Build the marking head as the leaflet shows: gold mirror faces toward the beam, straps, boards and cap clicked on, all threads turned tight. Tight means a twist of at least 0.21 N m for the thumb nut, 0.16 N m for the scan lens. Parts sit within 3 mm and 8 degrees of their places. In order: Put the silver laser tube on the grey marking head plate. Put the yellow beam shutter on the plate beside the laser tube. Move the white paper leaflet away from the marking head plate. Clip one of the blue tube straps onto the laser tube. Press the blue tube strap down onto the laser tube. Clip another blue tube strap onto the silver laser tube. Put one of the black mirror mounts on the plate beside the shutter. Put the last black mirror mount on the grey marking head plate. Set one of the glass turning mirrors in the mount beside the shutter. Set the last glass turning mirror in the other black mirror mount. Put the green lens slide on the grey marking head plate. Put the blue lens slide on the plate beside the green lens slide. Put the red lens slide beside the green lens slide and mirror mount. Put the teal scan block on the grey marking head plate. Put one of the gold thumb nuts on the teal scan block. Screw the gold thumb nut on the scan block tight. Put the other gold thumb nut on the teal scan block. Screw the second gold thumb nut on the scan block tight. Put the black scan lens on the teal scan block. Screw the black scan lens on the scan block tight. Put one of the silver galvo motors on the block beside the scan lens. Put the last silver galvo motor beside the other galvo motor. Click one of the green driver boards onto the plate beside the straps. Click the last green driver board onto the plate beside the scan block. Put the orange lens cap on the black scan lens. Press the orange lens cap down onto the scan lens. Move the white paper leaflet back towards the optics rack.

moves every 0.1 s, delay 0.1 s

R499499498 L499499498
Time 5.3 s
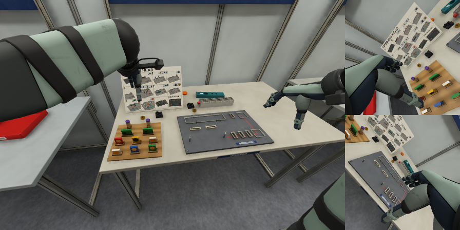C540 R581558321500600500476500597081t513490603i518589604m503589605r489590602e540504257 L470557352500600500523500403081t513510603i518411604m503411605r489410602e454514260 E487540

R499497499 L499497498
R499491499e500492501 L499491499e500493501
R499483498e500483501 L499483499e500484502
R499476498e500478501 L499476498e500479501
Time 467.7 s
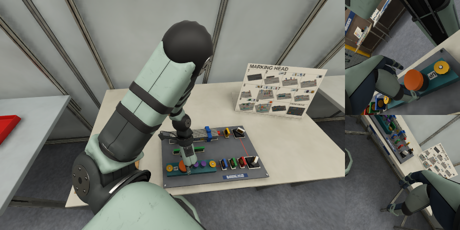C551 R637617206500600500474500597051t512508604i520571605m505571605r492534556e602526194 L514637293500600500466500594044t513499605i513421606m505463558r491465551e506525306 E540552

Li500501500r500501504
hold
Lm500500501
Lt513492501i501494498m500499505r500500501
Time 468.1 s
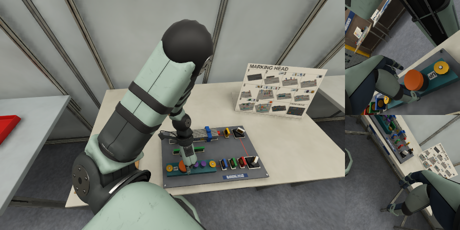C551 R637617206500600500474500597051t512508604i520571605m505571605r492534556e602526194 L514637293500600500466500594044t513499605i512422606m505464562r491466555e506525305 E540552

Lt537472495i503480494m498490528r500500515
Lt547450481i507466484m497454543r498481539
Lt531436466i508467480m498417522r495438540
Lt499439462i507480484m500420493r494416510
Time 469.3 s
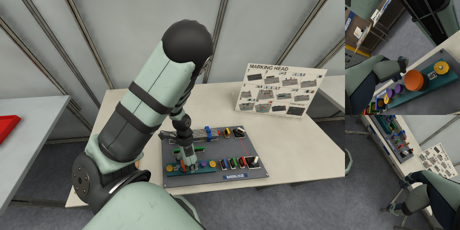C551 R637617206500600500474500597051t512508604i520571605m505571605r492534556e602526194 L514637293500600500466500594000t535442574i513443608m504457582r490457584e506525305 E540552

Lt488515497
Lt495505499i500505499m500501495r500501494
Lt499502499i500503499m500500496r500500495
L498503499t499501499i500502499
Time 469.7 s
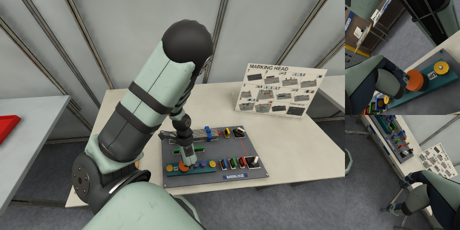C551 R637617206500600500474500597051t512508604i520571605m505571605r492534556e602526194 L514637293500600500466500594000t519462569i514459605m505464564r491467558e506525305 E540552

L497507499t499501499
L497509499t499501499
L498508499i500501500
L498509500i500499501
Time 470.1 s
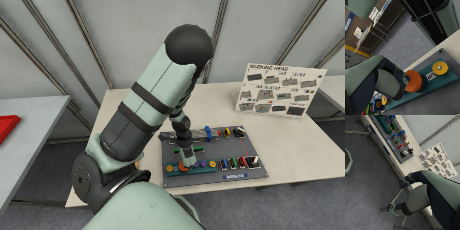C551 R637617206500600500474500597051t512508604i520571605m505571605r492534556e602526194 L514639292500600499466501594000t518463568i515462604m505464563r491467555e507526307 E540552

L498511501i500499501
L497511503i499496502
L496511504i499495502
hold
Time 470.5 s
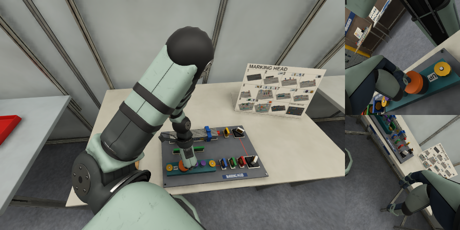C551 R637617206500600500474500597051t512508604i520571605m505571605r492534556e601526195 L514640292500600499466501594000t518464568i516466602m505464563r491467555e507527308 E540552

Li499493503
Li499492503
Li498491503
L496510504i498490503
L496506504i498489504
L496502503i498489504
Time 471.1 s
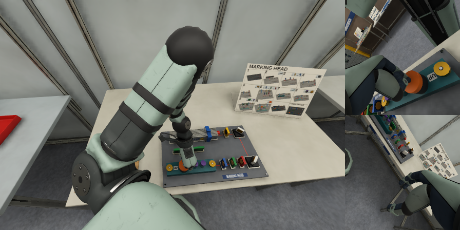C551 R637617206500600500474500597051t512508604i520571605m505571605r492534556e602526195 L514639292500600499466501594000t518464568i515465603m505464563r491467555e507527308 E540552

L496498502i498490503
L497495500i498489503
Li498491502
Li500501500
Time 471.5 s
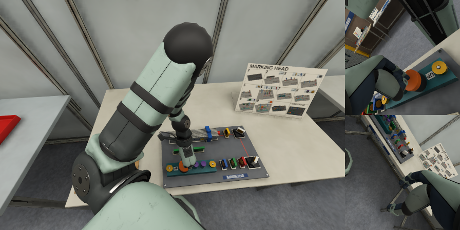C552 R637617206500600500474500597051t512508604i520571605m505571605r492534556e601526194 L513638292500600500466500594000t518463568i514455606m505464563r491467555e506525306 E540552

Li501507498
Li501506498
hold
Li500502500
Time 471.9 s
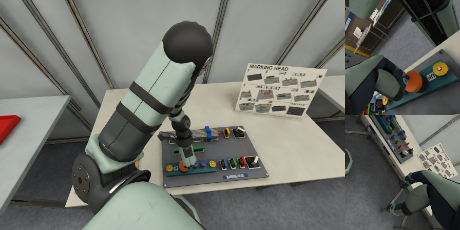C551 R637617206500600500474500597051t512508604i520571605m505571605r492534556e602526194 L513638292500600500466500594000t518463567i514458605m505464563r491467555e506525306 E540552

L498497500i500503499
L499492500i500502500
L499489500i500500501
L499488499
